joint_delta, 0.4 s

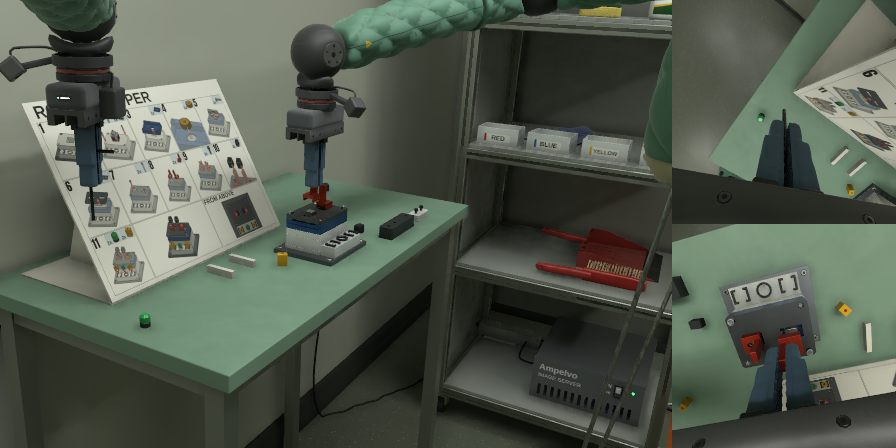R joints 84 5 -103 92 -97 76 -114, 663 240 928, 0 0 -100, -39 92 0, 6. L joints 68 86 -80 109 84 -79 70, 618 627 992, 0 0 -100, 73 -68 0, 3. Torso joints 777. Base. Camera -243 906 1224, 74 -59 -32, -61 -79 4

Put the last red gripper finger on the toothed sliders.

R494498496495495495499494 L500500500500500500500497 B500500500
